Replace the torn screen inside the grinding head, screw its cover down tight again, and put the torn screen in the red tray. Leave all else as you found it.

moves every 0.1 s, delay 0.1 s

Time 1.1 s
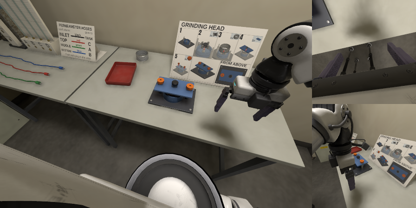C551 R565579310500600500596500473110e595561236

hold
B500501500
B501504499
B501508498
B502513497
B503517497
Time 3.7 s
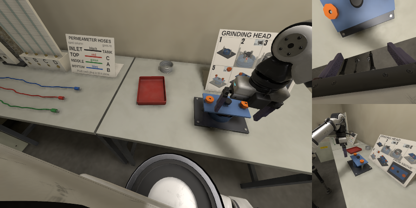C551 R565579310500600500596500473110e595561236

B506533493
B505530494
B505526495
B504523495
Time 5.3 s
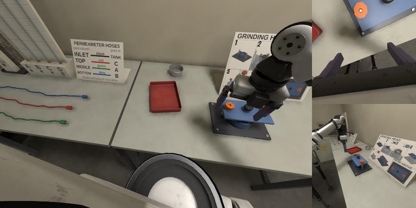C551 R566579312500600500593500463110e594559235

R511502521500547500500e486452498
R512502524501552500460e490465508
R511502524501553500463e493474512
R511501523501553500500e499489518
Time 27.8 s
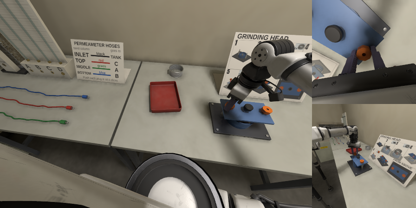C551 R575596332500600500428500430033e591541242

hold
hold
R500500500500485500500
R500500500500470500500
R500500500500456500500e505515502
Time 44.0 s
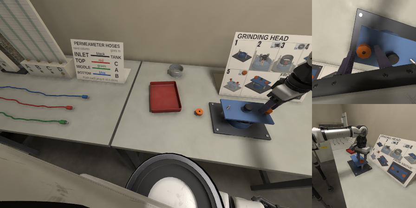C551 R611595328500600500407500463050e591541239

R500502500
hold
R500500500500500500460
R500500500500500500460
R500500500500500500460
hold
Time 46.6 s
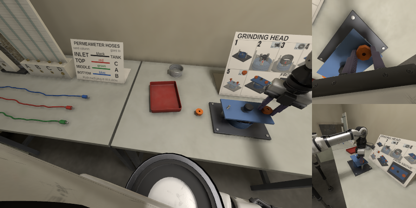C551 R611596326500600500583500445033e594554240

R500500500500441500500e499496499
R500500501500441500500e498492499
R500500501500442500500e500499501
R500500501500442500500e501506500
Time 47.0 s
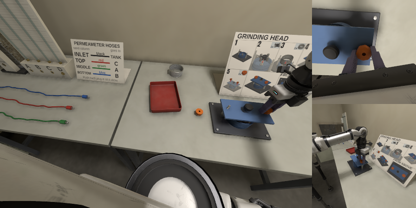C551 R611596326500600500596500527033e594553240

R500500500500441500500e501503501
R500500500500441500500e499494500
R500500500500441500500e499495500
R499500500500441500500
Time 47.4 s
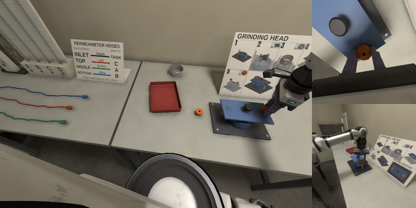C551 R612596327500600500544500590033e594554240

R499501500500441500500e502508502
R499501500500441500500e499495499
R499500500500443500500e499492501
R499500500500451500500
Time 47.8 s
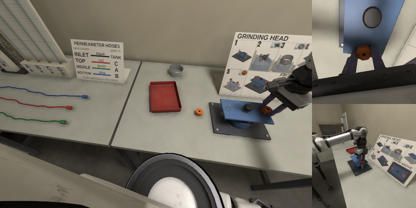C551 R612596327500600500461500592033e594554240

R499500500500462500514e501503502
R499500499500478500513
hold
hold
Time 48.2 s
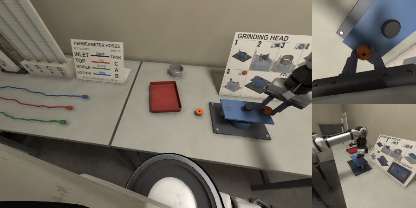C551 R612596327500600500424500565033e594554240

hold
hold
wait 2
R501500500500514500500
R501500500500530500500e499495500
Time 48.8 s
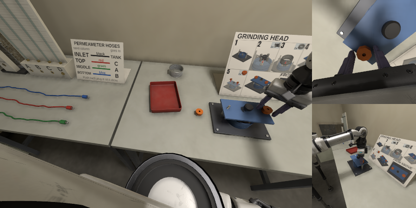C551 R611596327500600500424500565046e594555239

R500500500500544500500
R499500501500553500500e498490500
R499500501500557500500
R500500500500558500500e497488500
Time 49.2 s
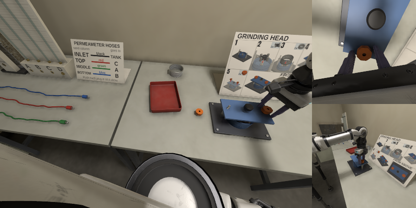C551 R612596327500600500472500596046e594552239

R500500500500559500500
R500499500500559500500e497488500
R500499500500559500500e496485500
R500500500500558500500
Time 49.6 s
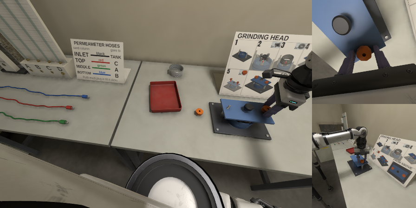C551 R611596327500600500554500584046e593548239

R500500500500558501500e496487500
R500500500500559501500
R500500500500559500500
R500501500500558500500e499498500
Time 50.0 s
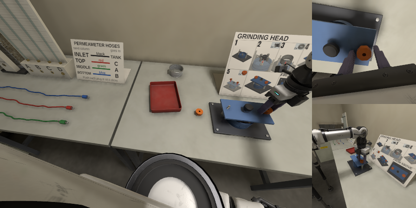C551 R611596326499600500599500515046e591542239

R500500499500558500500
R500500500500559500500e501504499
R500500500500559500500
R500501501500558500500
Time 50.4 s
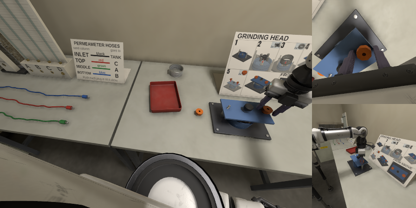C551 R611596327500600500576500435046e591541239

R501499500500558500500e501502501
R500499500500559500500
R500501500500559500500
R500500500500558500500e500500500
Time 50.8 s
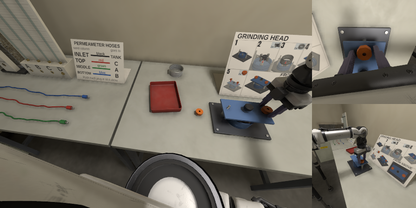C551 R611596327500600500490500400046e591541239

R500500500500558500500
R500500499500557500500
R500499499500549500500e501503499
R500499500500538500460
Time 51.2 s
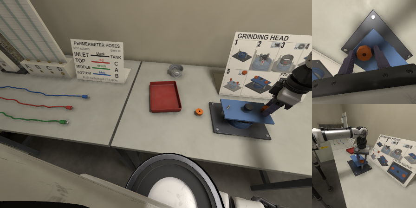C551 R611596327500600499426500432046e590540239

R500500501500522500460
R500500500500508500460
hold
R500500500500500500463
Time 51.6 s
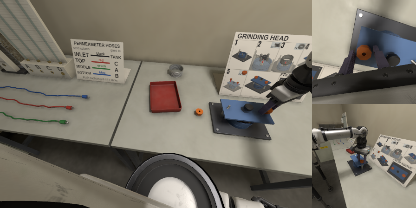C551 R611596328500600500407500463037e591541239

hold
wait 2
R500500500500486500500
R500501500500470500500
R499500500500456500500e503510499
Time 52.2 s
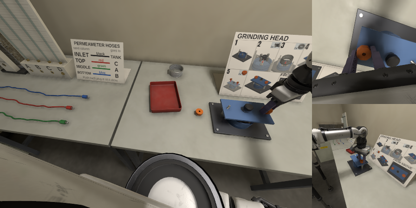C551 R611596327500600500410500457033e591542239

R499500500500447500500
R499500500500442500500e504513501
R500500500500441500500
R500500500500441500500e503511500
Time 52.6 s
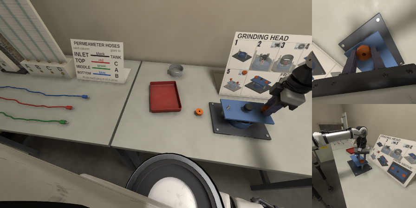C551 R611596327500600500461500408033e593547239

R499500500500441500500
R499500500500441500500e502509500
R499500500500442500500
R499501500500442500500e502509500
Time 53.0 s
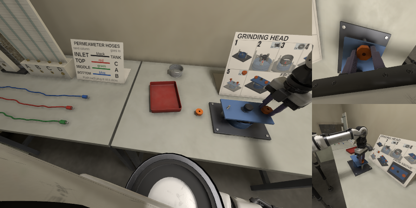C551 R611596327500600500544500410033e594552240

R499501500500441500500
R499501500500441500500e500501499
R499500500500441500500e498493498
R499500500500441500500e499496499
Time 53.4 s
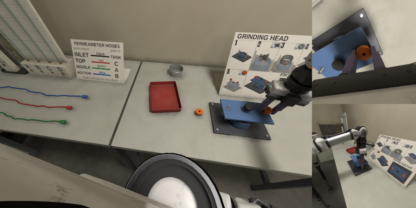C551 R611596326500600500597500474033e594555240

R499500500500441500500
R499500499500442500500e501505500
R499500499500442500500e498492498
R499500499500441500500e499494500
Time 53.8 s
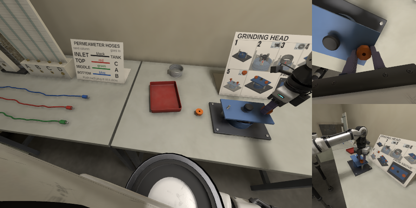C551 R611595326500600501583500555033e594555240

R499500499500441500500e501502502
R499500499500441500500
R499500499500441500500e499496499
R499500499500442500500e498491499
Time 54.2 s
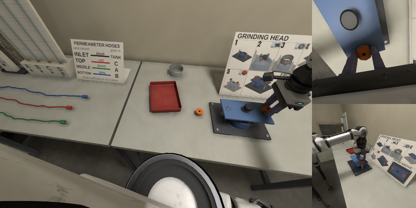C551 R612595327500600500513500599033e594555240

R499500499500443500500
R499500499500451500500e501505500
R499500499500462500515
R499500499500478500513
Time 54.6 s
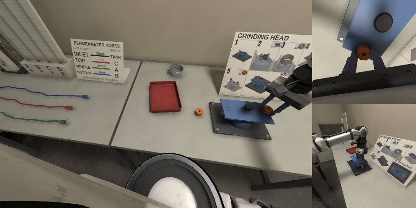C551 R612595327500600500438500578033e594554240

hold
hold
R500500500500503500500
R501500500500514500500
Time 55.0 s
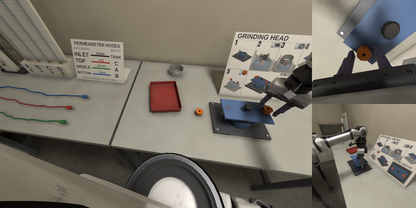C551 R611595327500600500424500565048e595555240

R501500500500529500500e499494500
R500500500500543500500
R500500500500553500500e498490499
R500500501500557500500
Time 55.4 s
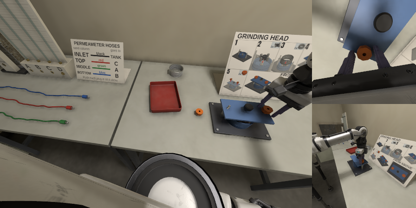C551 R612595327500600500453500588046e594554239

R501500501500559500500e497488499
R500501500500559500500
R500500499500559500500e497488500
R500500500500558500500e496486499
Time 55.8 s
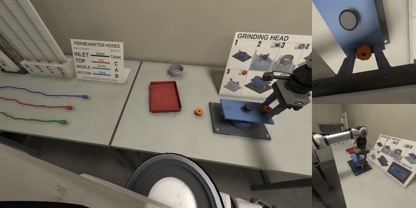C551 R612596327500600500535500594046e593549239

R500499501500558500500
R500499500500559500500e496487500
R499500500500559501500
R500500500500558500500e495485500
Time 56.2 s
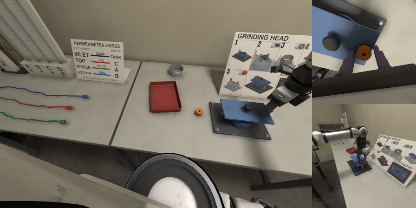C551 R611595326500600500594500535046e592544239

R500500500500558500500e499496500
R500500500500559500500
R500501500500559500500
R501500500500558500500e500501500
